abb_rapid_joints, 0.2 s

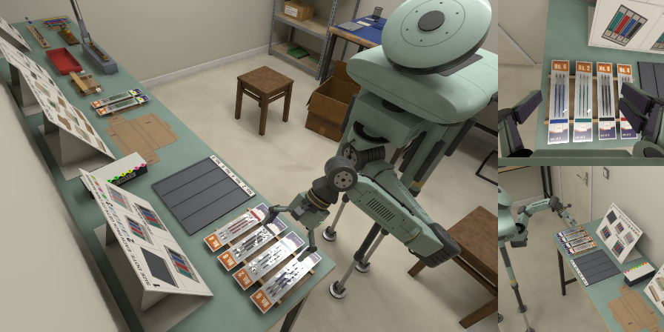R joints -74 84 55 127 -85 -97 126, 679 81 159, 52 -9 -85, 5 -99 14, 120. Torso joints 621. Base. Camera 1041 337 851, -47 -54 -70, -79 61 6
MoveAbsJ [-73.7,84.3,55.2,127.0,-85.0,-97.1,126.2], vmax, fine, tool0;
g_MoveTo 120.0;
Set_torso [620.7];
Set_base [0.0,0.0,0.0];

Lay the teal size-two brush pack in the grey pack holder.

MoveAbsJ [-73.3,83.3,56.7,127.6,-83.5,-96.6,126.1], vmax, fine, tool0;
g_MoveTo 79.9;
Set_base [0.0,-0.1,0.0];
